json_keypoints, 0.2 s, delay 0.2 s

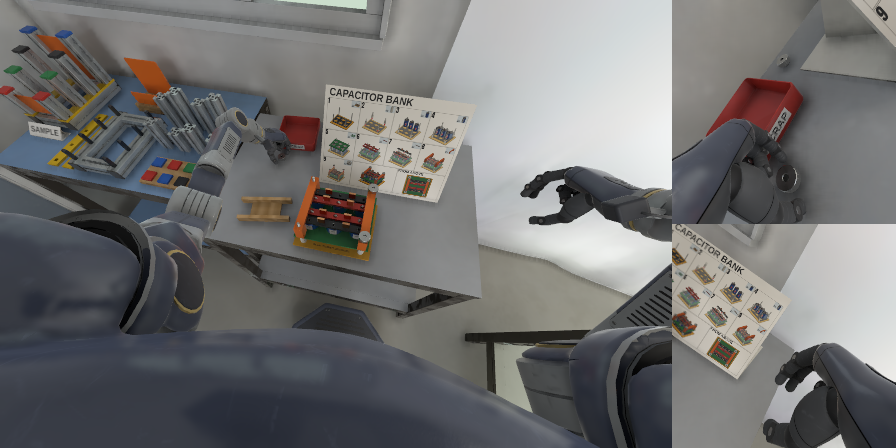R 401 -320 284, 14 16 -98, 98 9 15, 40, tips 16 19 124, 24 74 126, 6 75 126, -10 40 66, -22 39 59. L 652 342 17, -1 0 -100, -89 46 0, 29, tips 15 -16 125, 15 -77 125, 6 -44 75, -10 -40 66, -21 -39 60. Base. Head 12 63. Camera 96 13 660, 44 9 -89, 21 -98 0
{"right": {"points": [384.3, -339.0, 401.4, 370.9, -322.9, 279.5, 430.3, -317.3, 288.6], "thumb": [15.5, 19.2, 124.4], "index": [24.1, 74.3, 125.5], "middle": [6.0, 74.8, 125.8], "ring": [-9.8, 40.1, 66.3], "little": [-21.7, 39.5, 59.2]}, "left": {"points": [653.0, 342.2, 137.3, 630.3, 353.2, 17.4, 674.4, 330.6, 17.2], "thumb": [15.3, -16.0, 124.6], "index": [15.3, -77.1, 125.3], "middle": [6.1, -43.9, 74.6], "ring": [-9.8, -40.1, 66.3], "little": [-21.3, -39.3, 59.6]}, "base": [0.0, 0.0, 0.000], "head": [0.208, 1.101]}

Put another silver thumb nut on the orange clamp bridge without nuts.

{"right": {"points": [384.1, -339.1, 401.5, 370.9, -322.9, 279.6, 429.8, -317.4, 288.7], "thumb": [15.7, 18.9, 124.4], "index": [24.1, 74.1, 125.5], "middle": [6.0, 74.8, 125.7], "ring": [-10.0, 39.8, 66.1], "little": [-21.4, 39.5, 58.7]}, "left": {"points": [654.0, 343.4, 136.5, 631.5, 354.6, 16.6, 675.8, 331.9, 16.5], "thumb": [15.4, -15.8, 124.6], "index": [15.3, -77.2, 125.3], "middle": [6.1, -43.9, 74.7], "ring": [-9.8, -39.9, 66.7], "little": [-21.1, -39.3, 59.7]}, "head": [0.206, 1.100]}
